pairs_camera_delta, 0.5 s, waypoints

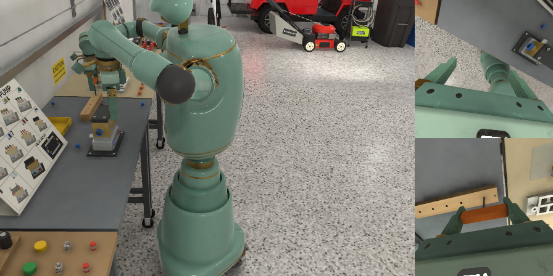R -547 -257 1700, -2 87 49, -4 -50 87, 79. L -286 -93 1057, -4 87 49, -30 -48 83, 110. Base. Camera 1567, 4 -87 -49

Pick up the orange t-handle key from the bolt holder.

R: position x=+0 y=-17 z=-9 rotation rx=+0.4 ry=+0.0 rz=+0.0 grip=-10 | L: position x=+0 y=+0 z=+0 | base forward=+0 left=+0 turn_left=+0.0
